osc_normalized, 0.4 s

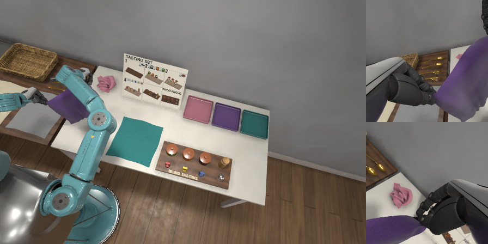R 629 -35 1127, 1 0 -100, 100 1 1, 0, tips 16 44 122, 26 53 125, 4 52 123. L 470 120 1127, 13 -22 -97, -86 -51 0, 0, tips 12 -42 125, 22 -47 125, 4 -49 126. Base. Camera 36 -581 2051, 46 0 -89, 18 -98 10

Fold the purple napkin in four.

[0.002, -0.003, -0.012, 0.007, 0.004, -0.099, 1.00, 0.000, 0.000, 0.000, 0.000, 0.000, 0.000, 0.000, 0.000, 0.000, 0.000, 0.000, -0.015, 0.009, 0.008, 0.000, 1.00, 0.000, 0.000, 0.000, 0.000, 0.000, 0.000, 0.000, 0.000, 0.000, 0.000, 0.000, 0.000]
